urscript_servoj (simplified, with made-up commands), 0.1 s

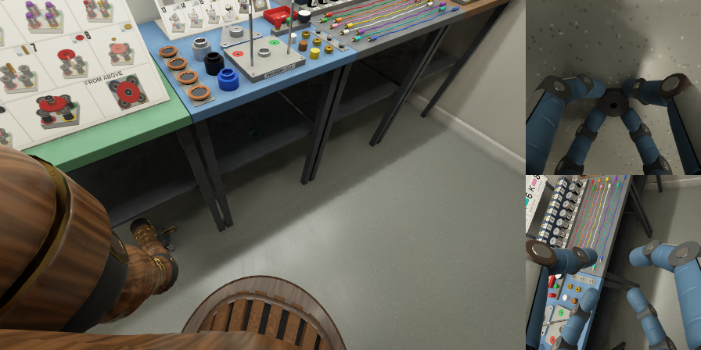R joints 51 116 -48 93 82 -95 -144, 743 -253 1279, 77 0 -64, -63 -19 -75, 60, tips 0 -40 179, 39 0 178, 0 40 179, -39 0 179. L joints 56 11 7 48 -1 -59 29, 302 637 19, 0 -1 -100, 2 -100 1, 36, tips 0 29 181, 27 0 180, 0 -27 180, -28 0 180. Torso joints 6. Base. Camera 102 22 1240, 54 18 -82, 31 -95 0
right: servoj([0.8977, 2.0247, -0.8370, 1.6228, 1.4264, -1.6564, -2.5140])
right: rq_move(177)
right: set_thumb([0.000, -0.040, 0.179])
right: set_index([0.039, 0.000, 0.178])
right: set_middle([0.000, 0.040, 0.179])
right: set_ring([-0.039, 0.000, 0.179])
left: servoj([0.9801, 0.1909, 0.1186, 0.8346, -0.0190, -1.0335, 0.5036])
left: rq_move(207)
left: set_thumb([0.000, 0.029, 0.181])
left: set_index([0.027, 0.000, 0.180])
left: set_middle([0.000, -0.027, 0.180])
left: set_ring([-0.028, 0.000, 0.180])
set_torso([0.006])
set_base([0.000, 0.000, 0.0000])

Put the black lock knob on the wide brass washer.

right: servoj([0.8966, 2.0258, -0.8374, 1.6207, 1.4266, -1.6566, -2.5149])
right: set_ring([-0.039, 0.000, 0.178])
left: servoj([0.9796, 0.1929, 0.1181, 0.8237, -0.0253, -1.0167, 0.5094])
left: rq_move(231)
left: set_thumb([0.000, 0.019, 0.175])
left: set_index([0.015, 0.000, 0.173])
left: set_middle([0.000, -0.016, 0.173])
left: set_ring([-0.016, 0.000, 0.173])
set_base([0.000, 0.000, 0.0005])
